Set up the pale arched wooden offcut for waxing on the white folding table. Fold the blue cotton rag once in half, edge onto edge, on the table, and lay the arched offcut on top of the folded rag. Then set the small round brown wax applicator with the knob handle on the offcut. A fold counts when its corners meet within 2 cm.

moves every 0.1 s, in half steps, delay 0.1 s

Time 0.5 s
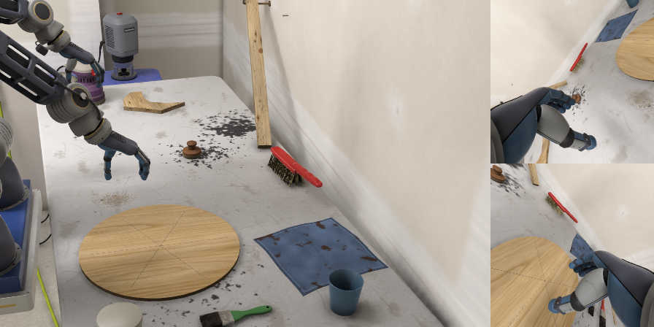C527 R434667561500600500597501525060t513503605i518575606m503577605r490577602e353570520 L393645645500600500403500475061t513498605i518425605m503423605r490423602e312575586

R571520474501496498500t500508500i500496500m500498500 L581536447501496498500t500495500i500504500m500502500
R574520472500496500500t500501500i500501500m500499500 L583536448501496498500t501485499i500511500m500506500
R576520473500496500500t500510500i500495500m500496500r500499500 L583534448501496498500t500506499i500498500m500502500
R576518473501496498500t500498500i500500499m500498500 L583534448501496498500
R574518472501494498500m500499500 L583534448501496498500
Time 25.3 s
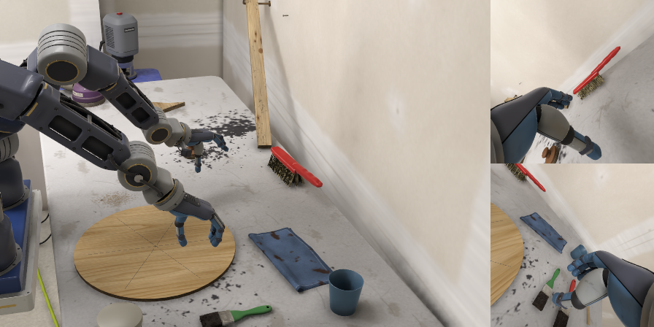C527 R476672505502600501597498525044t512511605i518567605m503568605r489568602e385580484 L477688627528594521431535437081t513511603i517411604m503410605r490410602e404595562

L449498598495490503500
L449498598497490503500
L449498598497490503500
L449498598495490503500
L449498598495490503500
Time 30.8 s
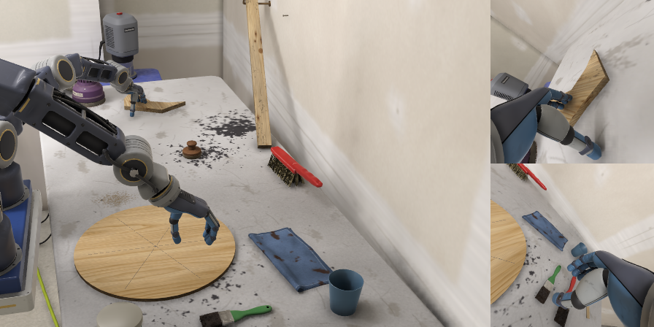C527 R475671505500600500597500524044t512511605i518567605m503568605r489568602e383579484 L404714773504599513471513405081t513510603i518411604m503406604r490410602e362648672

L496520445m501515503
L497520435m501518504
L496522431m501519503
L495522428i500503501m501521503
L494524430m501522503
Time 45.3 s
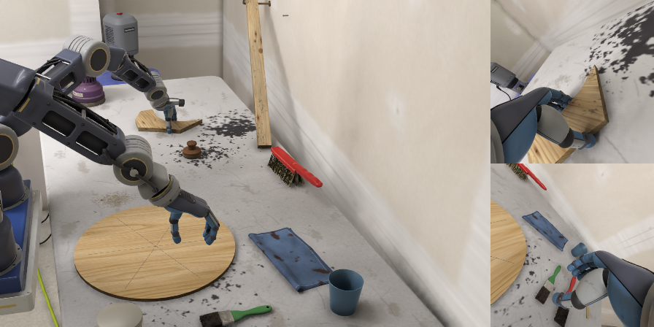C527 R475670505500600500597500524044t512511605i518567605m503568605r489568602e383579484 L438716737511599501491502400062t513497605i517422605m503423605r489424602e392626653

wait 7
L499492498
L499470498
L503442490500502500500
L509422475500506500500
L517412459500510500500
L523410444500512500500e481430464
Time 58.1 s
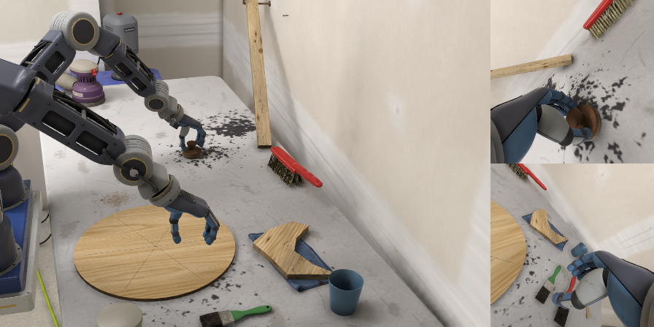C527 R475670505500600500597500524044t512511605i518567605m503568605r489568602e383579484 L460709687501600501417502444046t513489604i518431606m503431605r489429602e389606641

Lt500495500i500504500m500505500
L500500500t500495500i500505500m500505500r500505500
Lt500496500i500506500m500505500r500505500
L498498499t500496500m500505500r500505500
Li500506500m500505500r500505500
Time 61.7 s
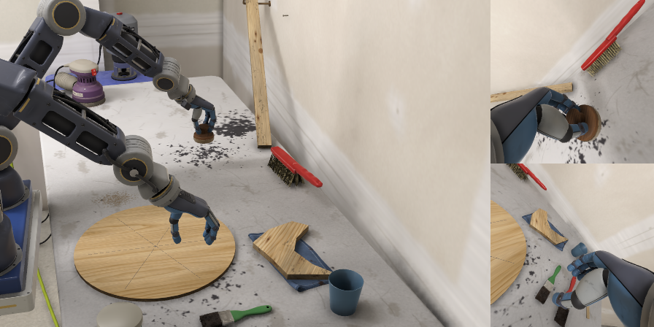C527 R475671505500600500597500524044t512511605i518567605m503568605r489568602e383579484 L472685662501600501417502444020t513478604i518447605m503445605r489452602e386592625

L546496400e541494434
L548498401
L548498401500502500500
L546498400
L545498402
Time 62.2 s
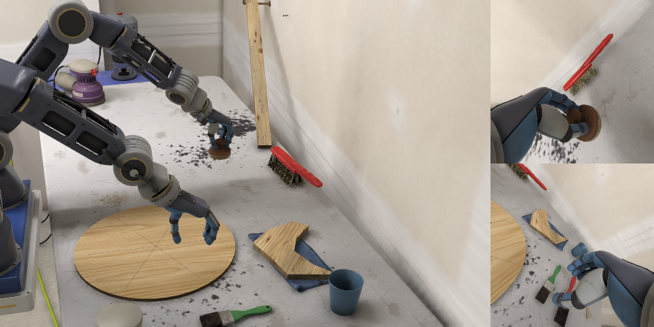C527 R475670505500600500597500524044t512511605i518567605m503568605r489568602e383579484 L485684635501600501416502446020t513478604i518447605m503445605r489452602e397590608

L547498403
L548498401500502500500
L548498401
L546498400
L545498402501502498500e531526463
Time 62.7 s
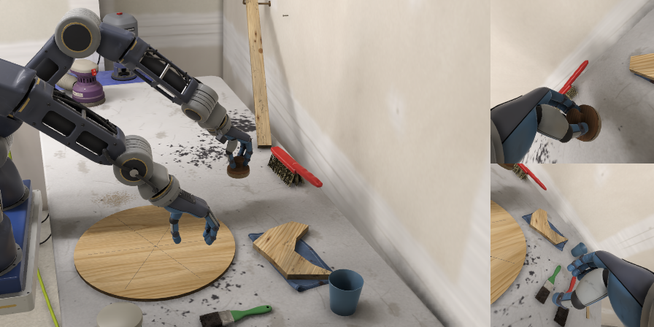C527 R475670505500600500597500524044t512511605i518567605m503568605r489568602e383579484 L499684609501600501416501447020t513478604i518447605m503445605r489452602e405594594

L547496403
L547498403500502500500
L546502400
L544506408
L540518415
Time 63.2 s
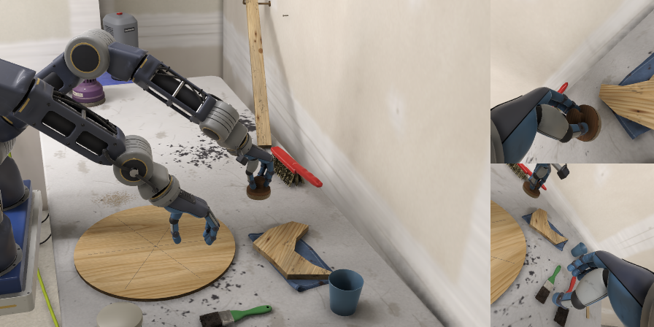C527 R475670505500600500597500524044t512511605i518567605m503568605r489568602e383579484 L512685582501600501415502448020t513478604i518447605m503445605r489452602e414602583

L535530425501502498500t503483495i499511497m501506498
L529542438
L522546450
L516544465
L511536476498502499500
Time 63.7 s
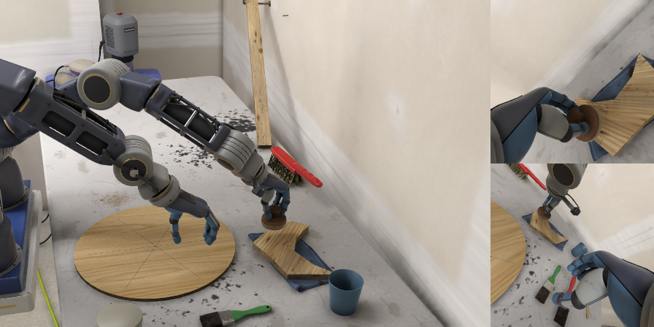C527 R475670505500600500597500524044t512511605i518567605m503568605r489568602e383579484 L520695564502600501414502448020t514478604i518446606m503445605r489452602e422616572

L505520489
hold
hold
hold
L498510499
L498522499
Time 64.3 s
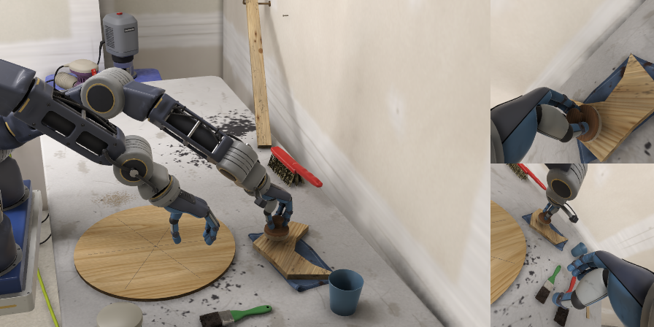C527 R475670505500600500597500524044t512511605i518567605m503568605r489568602e383579484 L521699562502600501414502449020t514478604i518446606m503445605r489452602e424621570

L498526501
L498518501
L498508499
Lt500483495
L498498501
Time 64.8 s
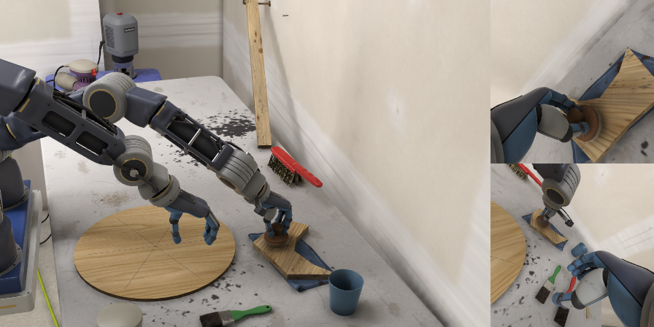C527 R475670505500600500597500524044t512511605i518567605m503568605r489568602e383579484 L521704562502600500414502449020t514478604i518446606m503445605r489452602e425623569

hold
Lt501487496i499509497m500504498
Lt501496499i500503499m500502499
Lt500501500i500499500m500499500r500499500
Lt500503500i500497500m500497500r500496500
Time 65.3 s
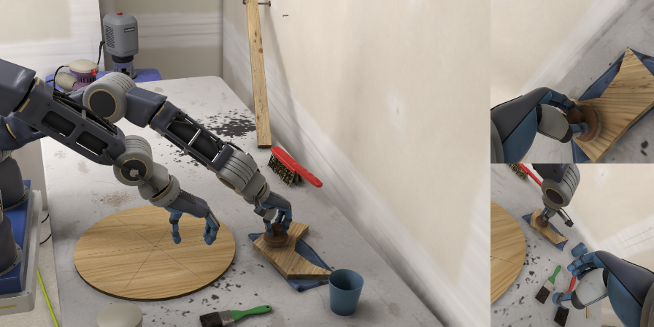C527 R475670505500600500597500524044t512511605i518567605m503568605r489568602e383579484 L521705562502600500414502449021t513479604i518446606m503445605r489452602e425623569

Lt500504500i500495500m500495500r500494500
Lt500516500i500482499m500483500r500481500
Lt500520500i500477500m500482501r500475501
Lt500516500m500484500
Lt500508500i500492500r500487499
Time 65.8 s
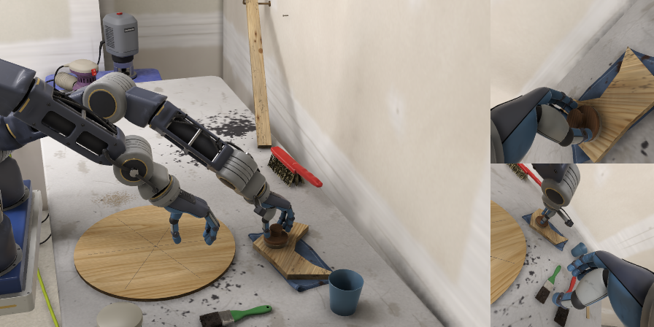C527 R475670505500600500597500524044t512511605i518567605m503568605r489568602e383579484 L521704562502600500414502449050t513493605i518430606m503430606r489435603e425623569

Lt500502500r500493499
Lr500496499
Lm500499500
hold
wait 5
L498494499
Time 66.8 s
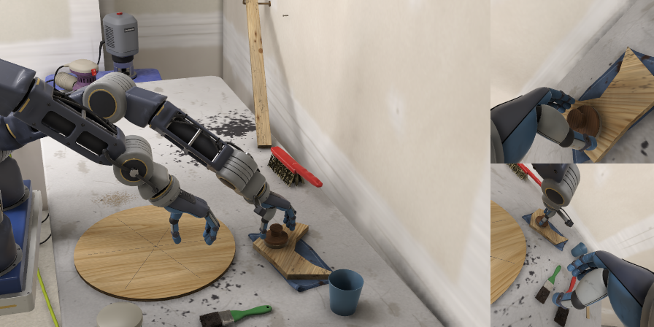C527 R475670505500600500597500524044t512511605i518567605m503568605r489568602e383579484 L521704562502600500414502449066t513500605i518422606m503421605r489421602e425623569

L498478499
L498460501
L495444503
L490438506
L471438515e474448520
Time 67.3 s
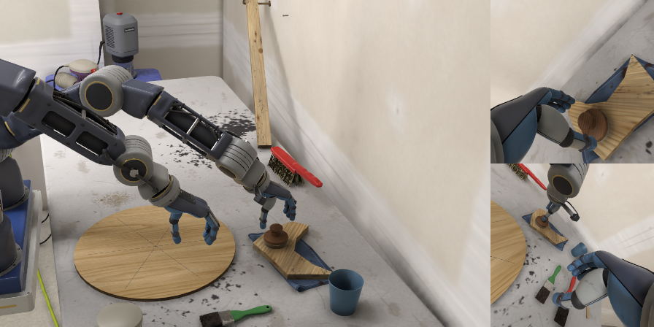C527 R475670505500600500597500524044t512511605i518567605m503568605r489568602e383579484 L521696563502600500414502449066t513500605i518422606m503421605r489421602e424619570

L448444530e460428524
L431452541e448420523
L421462547e442420522
L416466552e438426523
L416466552e436432522
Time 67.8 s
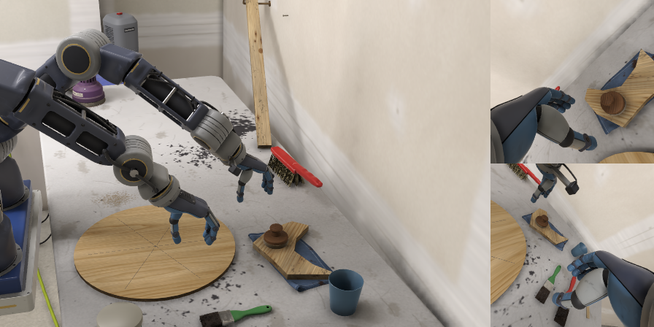C527 R475670505500600500597500524044t512511605i518567605m503568605r489568602e383579484 L505683572502600501414502449066t513500605i518422606m503421605r489421602e412601576

L414468549e434440521
L416466550
L418466548
L426470544
L441478534
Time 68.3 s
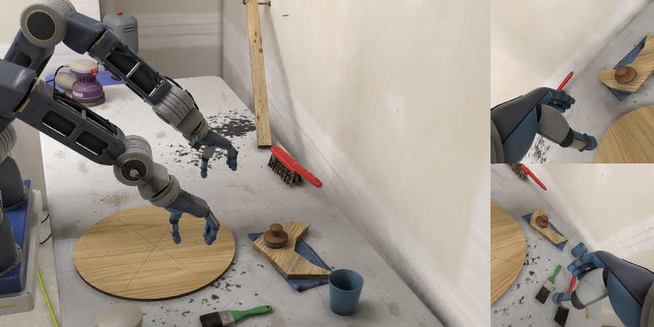C527 R475670505500600500597500525044t512511605i518567605m503568605r489568602e383579484 L483675585502600500414502449066t513500605i518422606m503421605r489421602e393584581

L459484522
L478490511
hold
hold
hold
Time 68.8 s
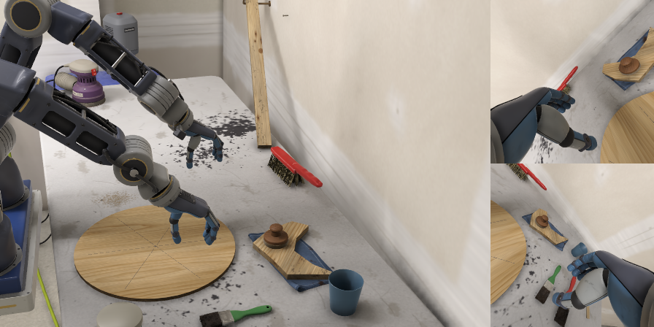C527 R475670505500600500597500525044t512511605i518567605m503568605r489568602e383579484 L476672589502600501414502449066t513500605i518422606m503421605r489421602e384579583

hold
hold
hold
hold
hold
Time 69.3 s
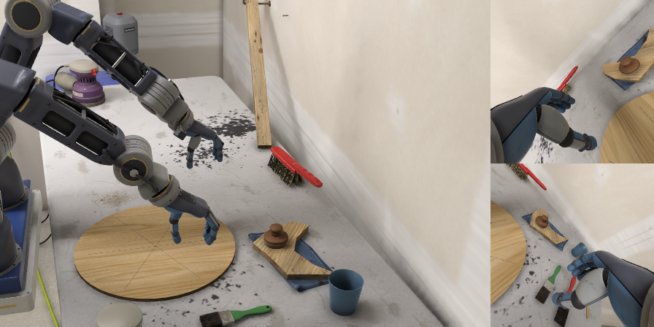C527 R475670505500600500597500525044t512511605i518567605m503568605r489568602e383579484 L476672589502600501414502449066t513500605i518422606m503421605r489421602e385579583

hold
hold
hold
hold
hold
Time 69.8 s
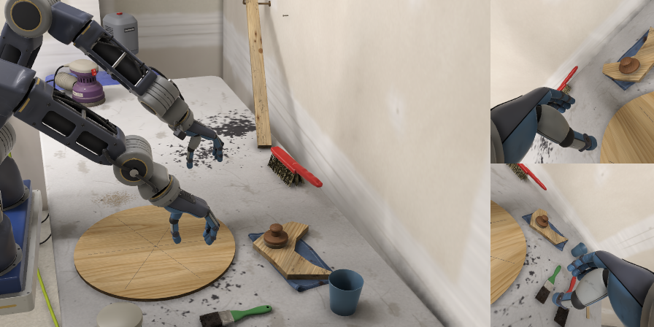C527 R475670505500600500597500525044t512511605i518567605m503568605r489568602e383579484 L476672589502600501414502449066t513500605i518422606m503421605r489421602e385579583

done
